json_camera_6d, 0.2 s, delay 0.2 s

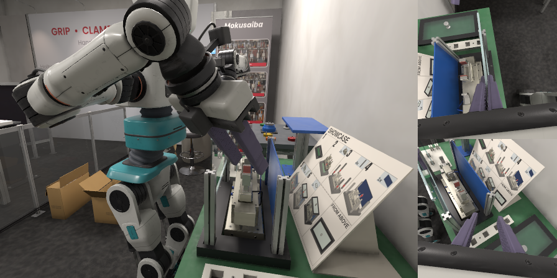R 69 40 403, 48 64 60, 65 19 -73, 48. L 37 -11 671, -10 96 -25, -98 -5 18, 4. Base. Camera 1223, 0 -97 -25
{"right": {"position": [0.069, 0.040, 0.403], "rotation": [0.586, -0.742, 0.326, 0.652, 0.193, -0.733], "gripper": 0.048}, "left": {"position": [0.037, -0.011, 0.671], "rotation": [-0.159, -0.266, -0.951, -0.982, -0.053, 0.180], "gripper": 0.004}, "base": [0.000, 0.000, 0.000]}

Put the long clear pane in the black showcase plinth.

{"right": {"position": [0.069, 0.039, 0.403], "rotation": [0.585, -0.743, 0.326, 0.653, 0.193, -0.733], "gripper": 0.048}, "left": {"position": [0.036, 0.054, 0.689], "rotation": [-0.160, -0.263, -0.952, -0.982, -0.054, 0.180], "gripper": 0.000}, "base": [0.000, 0.000, 0.000]}
